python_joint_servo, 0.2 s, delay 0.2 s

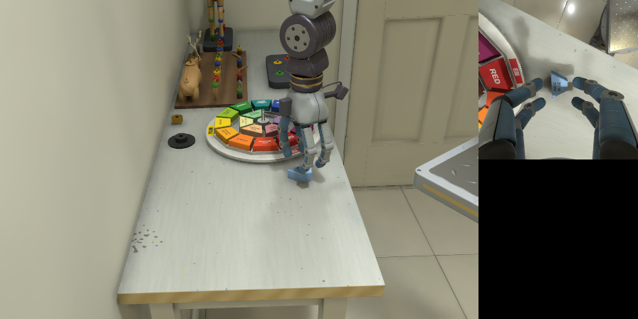R joints -22 45 128 1 7 -150, 605 156 54, 0 0 -100, -99 16 0, 44, tips 18 -30 146, 18 30 147, -18 30 147, -18 -30 146. Torso joints 520. Base. Camera 14 685 550, 71 -45 -54, -56 -83 -5
arm.servo_j([-0.382, 0.783, 2.228, 0.013, 0.130, -2.614])
arm.gripper.move(0.044)
arm.move_thumb(0.018, -0.030, 0.146)
arm.move_index(0.018, 0.030, 0.147)
arm.move_middle(-0.018, 0.030, 0.147)
arm.move_ring(-0.018, -0.030, 0.146)
torso.move(0.520)
base.move(0.000, 0.000, 0.000)

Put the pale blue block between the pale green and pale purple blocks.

arm.servo_j([-0.382, 0.807, 2.221, 0.023, 0.112, -2.624])
arm.gripper.move(0.045)
arm.move_index(0.018, 0.031, 0.147)
